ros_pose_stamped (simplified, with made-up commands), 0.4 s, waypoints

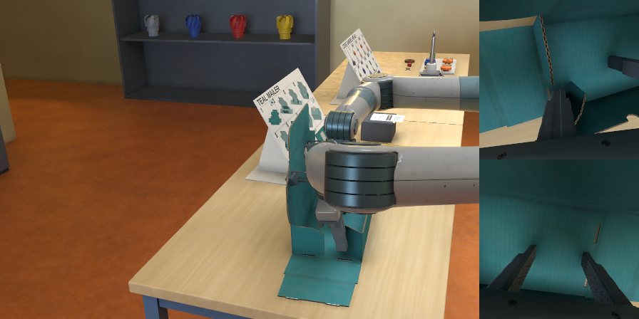R 531 -27 795, 0 0 -100, 4 -100 0, 80. L 492 141 815, -11 -28 -95, 5 -96 27, 0. Base. Camera 282 1271 1511, 35 -86 -38, -93 -35 -5
right_pose: {position: {x: 0.5311, y: -0.0271, z: 0.7949}, orientation: {x: 1.000, y: 0.022, z: 0.001, w: 0.000}}
right_gripper: {position: 0.0800}
left_pose: {position: {x: 0.4918, y: 0.1406, z: 0.8153}, orientation: {x: 0.988, y: 0.017, z: -0.058, w: 0.139}}
left_gripper: {position: 0.0000}
base: {forward: 0.0000, left: 0.0000, turn_left: 0.000}

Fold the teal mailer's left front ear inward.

right_pose: {position: {x: 0.5309, y: -0.0274, z: 0.7880}, orientation: {x: 1.000, y: 0.022, z: 0.000, w: 0.001}}
right_gripper: {position: 0.0802}
left_pose: {position: {x: 0.4902, y: 0.1345, z: 0.8141}, orientation: {x: 0.988, y: 0.017, z: -0.058, w: 0.141}}
